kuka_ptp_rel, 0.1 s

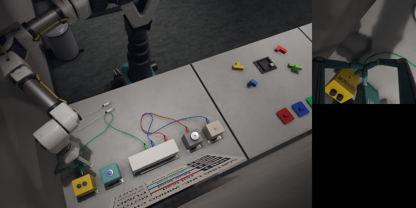R joints 80 77 -83 100 80 -74 -79, 581 -531 12, 18 -1 -98, -21 98 -5, 1, tips 0 -8 166, 5 3 165, -4 5 166. Torso joints 281. Base. Camera 815 -343 910, -36 23 -90, 45 89 5

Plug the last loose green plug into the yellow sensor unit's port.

PTP_REL {A1 -0.25, A2 -0.08, A3 -0.01, A4 -0.01, A5 -0.65, A6 0.74, A7 1.17}
GRIP(0.3)
